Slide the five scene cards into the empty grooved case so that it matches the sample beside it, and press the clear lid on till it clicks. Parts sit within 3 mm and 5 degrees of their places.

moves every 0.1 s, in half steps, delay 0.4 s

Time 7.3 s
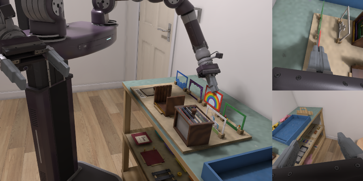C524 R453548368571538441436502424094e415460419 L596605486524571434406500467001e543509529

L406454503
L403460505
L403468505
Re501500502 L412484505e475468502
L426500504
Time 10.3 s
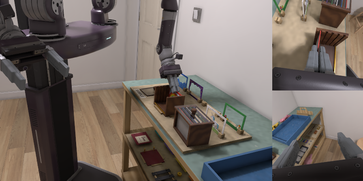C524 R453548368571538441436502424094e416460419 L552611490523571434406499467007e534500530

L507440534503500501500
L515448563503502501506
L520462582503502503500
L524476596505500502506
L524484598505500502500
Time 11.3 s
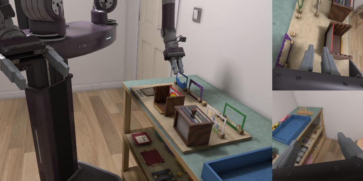C524 R453548368571538441436502424094e415460419 L559596515522575437406499467028e530485548

L525508600508500503500
L524514596507500501505
L520526582
L515536563503500501500
L508532536503498501497
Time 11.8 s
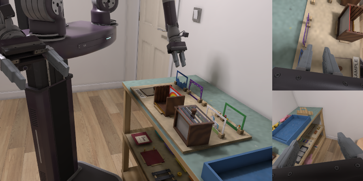C524 R453548368571538441436502423094e415460419 L567595542520579442406499467028e529486564

L503520512
L498510501
hold
hold
hold
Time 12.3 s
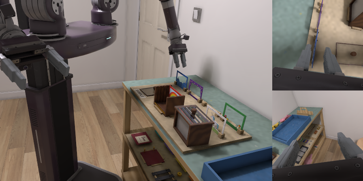C524 R453548368571538441436502424094e415460419 L572603559519580443406499467029e529496574

hold
hold
L509516485500502500488
L517534474499502498482
L514538475
L508532482
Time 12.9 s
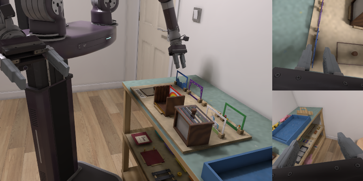C524 R453548368571538441436502424094e416460419 L571604559519580444406499467030e529497574

L503518490
L499504498
hold
L498498501500498500488
hold
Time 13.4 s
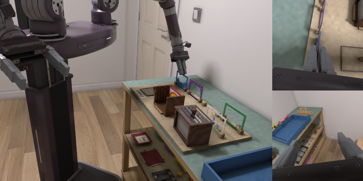C524 R453548368571538441436502424094e416460419 L574612553519580443405499468012e532504572

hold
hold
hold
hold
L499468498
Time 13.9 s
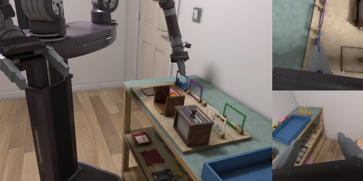C524 R453548368571538441436502424094e416460419 L574612554520580443406500467001e532505572

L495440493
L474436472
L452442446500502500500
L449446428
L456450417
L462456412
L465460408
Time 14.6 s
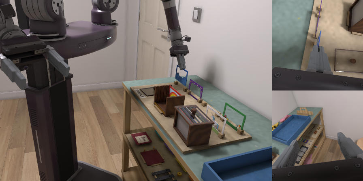C524 R453548368571538441435502424094e416460419 L571601550520580444406500466002e530495570

L467462408
L466464406
L468468405
L472472404
L474476403
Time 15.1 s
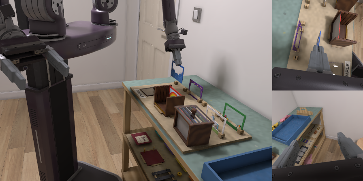C524 R453548368571538441435502424094e416460419 L560589527520581444406500467001e526478555

L474484405
L477500417
L482516434
L491522463
L497520488
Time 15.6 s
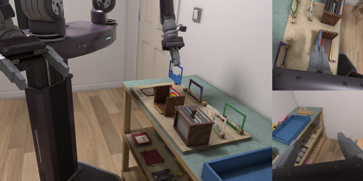C524 R453548368571538441435502424094e416460419 L552581500520581444406500467001e521468536

L498512501
hold
L499500503
hold
hold
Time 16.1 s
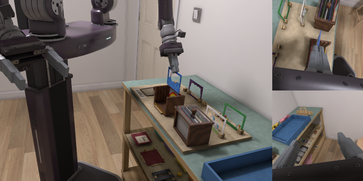C524 R453549368571538441436502424094e416460419 L549586488519581444406500467001e520472525

hold
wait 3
L501504502
L499510503
L498516501
L498524501
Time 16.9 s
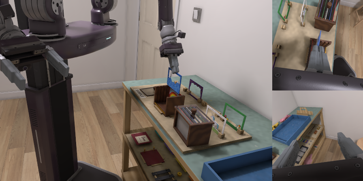C524 R453548368571538441436502424094e416460419 L549586488519580444406500467001e520472525

L501544502
L501562502
L501570502
L499570503
L498554501
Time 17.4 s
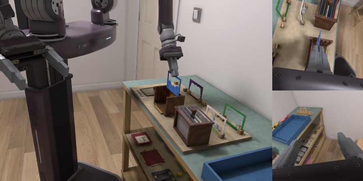C524 R453548368571538441436502424094e416460419 L549592488519580444405500467001e522476525

L498534501500500500515
L499514503500500500507
hold
hold
Le517496493
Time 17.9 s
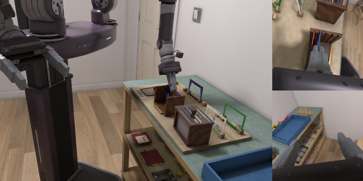C524 R453548368571538441436502424094e416460419 L549609488518580444405499468001e528493524

Re501500502 Le517498495
hold
hold
hold
L498498501
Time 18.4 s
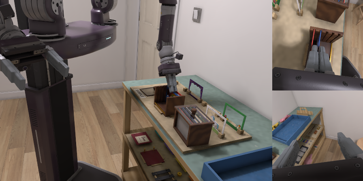C524 R453548368571538441436502424094e416460419 L549610488519580444405499467006e530494524

hold
L498484501
L498458501
L512444487499500498506
L534444462495500498500
L556454441493500499515
L568472429492500497500
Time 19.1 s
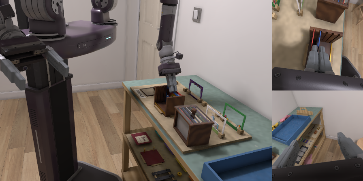C524 R453548368571538441436502424094e416460419 L549609488519580444405499468006e531493524

L573486425490500497508
L575492424490500496500
L575498424490500496500
L573504425490498496500
L567512432491498495500
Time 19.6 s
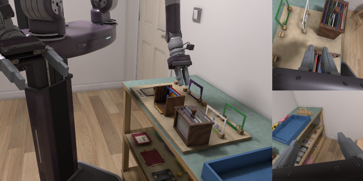C524 R453548368571538441436502424094e416460419 L560596476520578440406500467021e529485518

L557524443494500496500
L539528463497500497504
L518524486
L504514500
L498504505499498498497
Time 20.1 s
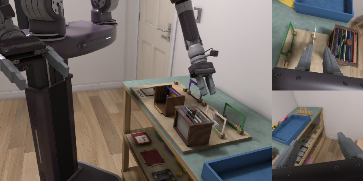C524 R453549368571538441436502424094e416460419 L580598454522572434406499467029e534496508

L497500503
hold
hold
hold
hold
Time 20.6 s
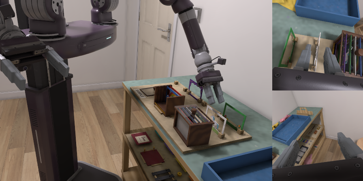C524 R453548368571538441436502424094e415460419 L585603449523571433406500467030e536504505

hold
hold
hold
L499496503
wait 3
L499518487498500501488
L500538474498500501482
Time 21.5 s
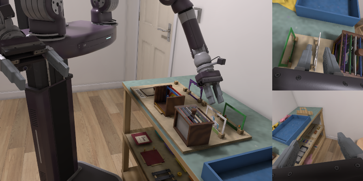C524 R453549368571538441436502424094e416460419 L585603449523570433406500467030e536504505

L503540475
L502532484
L500516496
hold
L499498503
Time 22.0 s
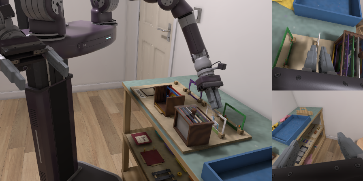C524 R453549368571538441436502424094e416460419 L585609446523570433406499467012e536509504

L498498501500500500488
hold
hold
hold
hold
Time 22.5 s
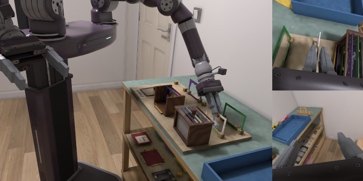C524 R453548368571538441436502424094e416460419 L585612444523570432406499467012e536514502

hold
L499470503
L496440506
L481424518
L463418537
L448424553
L437438562
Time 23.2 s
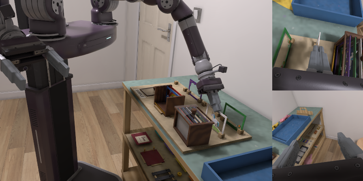C524 R453549368571538441436502424094e416460419 L585608444523570432406499467001e536512502

L431450569
L427456570
L428464572
L426470573
L424476574
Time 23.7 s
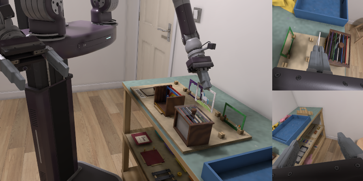C524 R453549368571538441436502424094e415460419 L573588457524570433406500466001e530488509

L426484573
L436504565
L447522551
L471528529
L491524510
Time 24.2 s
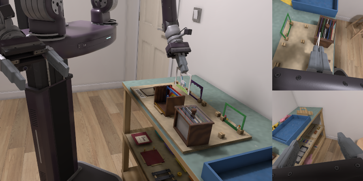C524 R453549368571538441436502424094e416460419 L554580478524570433406500466001e522473521

L499512503
hold
hold
L498498501
hold
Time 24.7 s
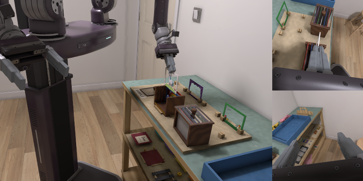C524 R453548368571538441436502424094e416460419 L545585487523570433406499467001e521476529

L500504500
L498510501
L499518503
L499526503
L499544503
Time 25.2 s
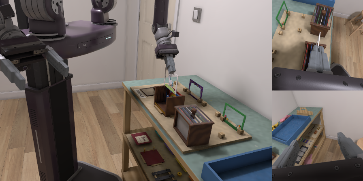C524 R453548368571538441436502424094e416460419 L545586487523570433406499467001e521476529

L500564500
L500572500
L499568503
L499552503
L499534503500500500514
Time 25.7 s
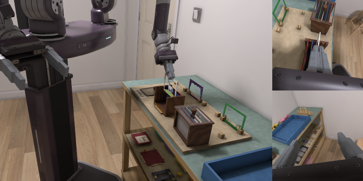C524 R453548368571538441436502424094e416460419 L545595487523570433406499467001e525483529

L498516501500500500507
hold
hold
hold
hold
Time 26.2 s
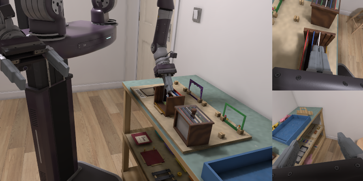C524 R453548368571538441436502424094e416460419 L545609487522570432405499468010e530499528

L499472503
L504446500499500498504
L527442487
L554450474500500500506
L576462465
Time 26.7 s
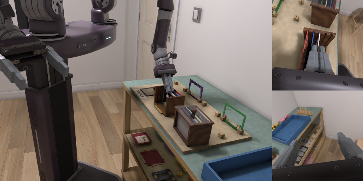C524 R453548368571538441436502424094e416460419 L545609487522570433405499467006e530499528

L586476461498500501506
L590484461
L589488464499500498506
L588490462
L588494462
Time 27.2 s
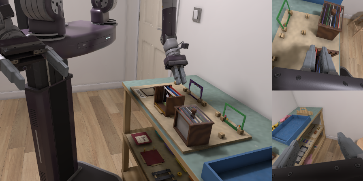C524 R453548368571538441436502424094e416460419 L558596481523570432406499467022e528488525

L588498462
L588504462499498498500
L590508461
L585514466497498497505
L570526472
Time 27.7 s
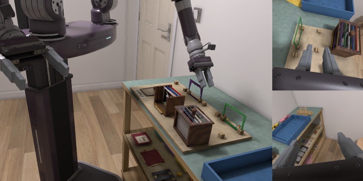C524 R453548368571538441436502424094e416460419 L583594469522570432405499468028e535493519

L554534478
L530530490499498498497
L508520499
hold
L498502501
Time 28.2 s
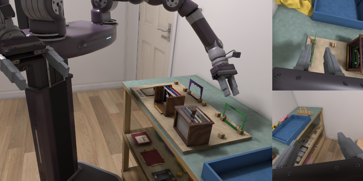C524 R453548368571538441436502424094e416460419 L605599458523569431405498468033e541511515

hold
hold
L499498503
hold
hold
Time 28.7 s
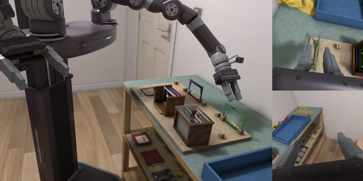C524 R453548368571538441436502424094e415460419 L607603457524568431406499467030e542520514

L500516485500500500488
L501534471500500500482
L502538473
L503530481
L501518491
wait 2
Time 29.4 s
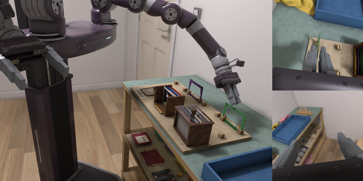C524 R453548368571538441436502424094e416460419 L607607454523568431406499467012e541526512

L497498503500500500488
hold
L498498501
hold
hold
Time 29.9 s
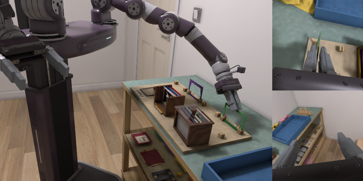C524 R453548368571538441436502424094e415460419 L608612452523568431406499467012e539534511

hold
L498470501
L493440505
L467428515
L438428529500502500500
L417436540500502500500
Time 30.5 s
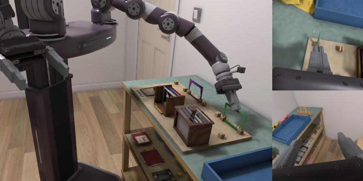C524 R453549368571538441436502424094e416460419 L608611452523568431406499467001e539534511

L408448544
L406458545
L404462545
L402466546
L402470546
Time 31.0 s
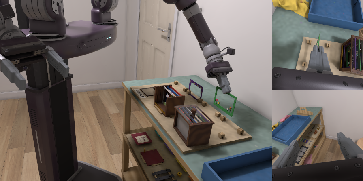C524 R453549368571538441436502424094e415460419 L595594459525568431406500466001e539503513

L402472546
L403474548
L401480549
L402488546
L412504540
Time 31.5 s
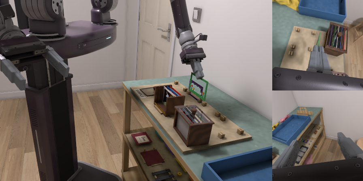C524 R453549368571538441436502424094e416460419 L569584472525568431406500466001e528482519

L431520532
L461524520
L486522508
L498514501
hold
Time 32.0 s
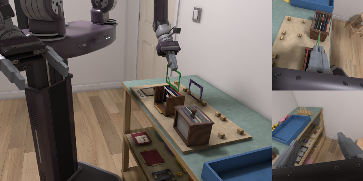C524 R453548368571538441436502424094e416460419 L544582484524569431406500467001e518473527

hold
hold
L499504503
L499510503
L498516501
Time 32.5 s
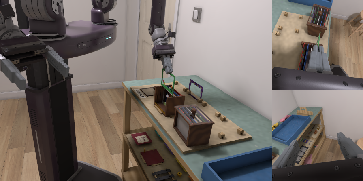C524 R453548368571538441436502424094e416460419 L541586486524569431406499467001e519477528

L498526501
L500546500
L501564502
L501572502
L499568503
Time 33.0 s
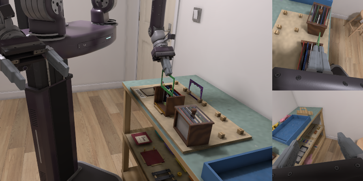C524 R453548368571538441436502424094e416460419 L541589486524569431406499467001e520479528

L499552503
L499534503500498500514
L498516501500500500507
hold
hold
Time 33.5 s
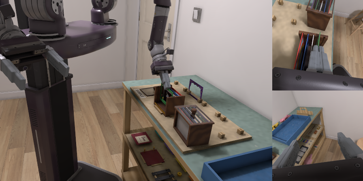C524 R453548368571538441436502424094e416460419 L541606486523569431405499467001e526496528

hold
hold
L500472500
L502446506500500500505
L521442524502500499500
L543452543502500499510
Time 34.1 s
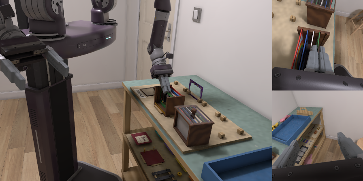C524 R453548368571538441436502424094e416460419 L541610486523569431405499467006e527500528

L559466556503500501500
L567480564503500503507
L568490567505500502500
L571496568504500500506
L569500569504500500500
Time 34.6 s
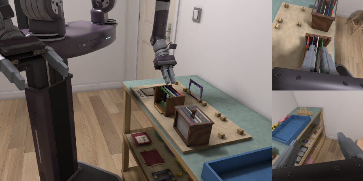C524 R453549368571538441436502424094e416460419 L546598491524569432406500467017e525489532

L568502567505498502500
L568506567505498502500
L567512566504500500500
L557522555
L543528543502498499500
